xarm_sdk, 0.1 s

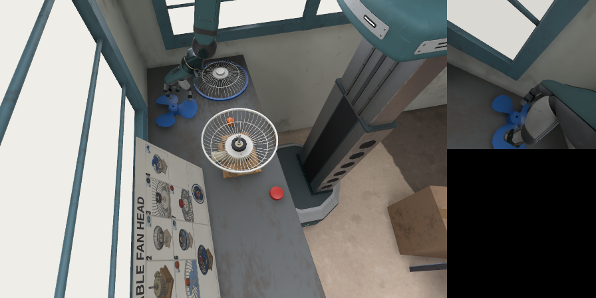R 599 -121 138, 2 6 -100, 94 -34 0, 40, tips 15 9 124, 15 84 125, 6 44 75. Camera 520 510 779, -6 -50 -86, -98 17 -3
arm.set_servo_cartesian([599.1, -121.2, 138.0, -179.9, -3.9, 70.3])
arm.set_gripper_position(351)
arm.move_thumb(15.1, 9.1, 124.3)
arm.move_index(14.9, 83.9, 125.5)
arm.move_middle(6.2, 43.6, 74.7)

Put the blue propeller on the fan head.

arm.set_servo_cartesian([622.1, -151.6, 104.6, -180.2, -2.4, 69.8])
arm.set_gripper_position(355)
arm.move_thumb(15.1, 8.8, 124.3)
arm.move_index(14.8, 84.2, 125.4)
arm.move_middle(6.2, 43.6, 74.8)
